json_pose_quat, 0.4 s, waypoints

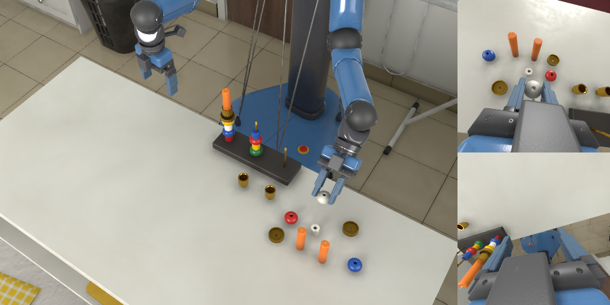R 638 2 206, 0 0 -100, 0 -100 0, 94. L 583 533 88, 70 9 -70, 12 -99 0, 35. Camera 1276 889 1217, -44 -44 -78, -67 74 -4
{"right": {"position": [0.638, 0.002, 0.206], "rotation": [0.000, 1.000, 0.000, 0.000], "gripper": 0.094}, "left": {"position": [0.583, 0.533, 0.088], "rotation": [0.023, -0.921, -0.057, -0.384], "gripper": 0.035}}

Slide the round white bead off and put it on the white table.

{"left": {"position": [0.586, 0.547, 0.042], "rotation": [0.024, -0.922, -0.059, -0.382], "gripper": 0.032}}
